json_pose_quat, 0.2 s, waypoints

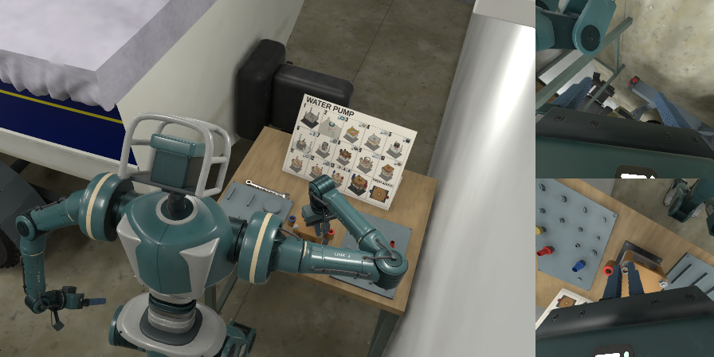R 328 -337 939, 7 -10 -99, -54 84 -12, 12. L 82 390 557, 61 -46 -64, 18 87 -46, 110. Base. Camera -761 -391 2283, 67 15 -72, 27 -96 6
{"right": {"position": [0.328, -0.337, 0.939], "rotation": [0.017, -0.281, 0.958, -0.060], "gripper": 0.012}, "left": {"position": [0.082, 0.390, 0.557], "rotation": [0.338, 0.003, 0.907, -0.253], "gripper": 0.110}, "base": [0.000, 0.000, 0.000]}

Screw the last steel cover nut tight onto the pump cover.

{"right": {"position": [0.327, -0.337, 0.932], "gripper": 0.007}, "left": {"position": [0.083, 0.391, 0.556]}, "base": [0.000, 0.001, 0.000]}
